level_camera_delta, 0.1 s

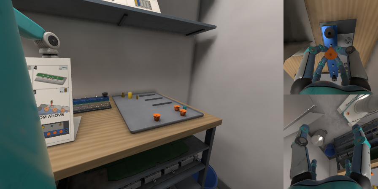R 400 74 8, 0 100 0, -64 0 77, 126, tips 0 -73 123, 72 0 123, 0 72 123, -72 0 123. L -406 111 511, 2 100 1, -89 2 45, 26, tips 0 20 123, 20 0 123, 0 -20 122, -20 0 123. Base. Head 50 15. Camera 1118, 0 26 97, 100 0 0

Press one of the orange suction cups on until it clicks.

R500500500500500500500t500500500i500500500m500500500 L501504500500500500485t500493497i490501496m500510496r511500496 B500500500
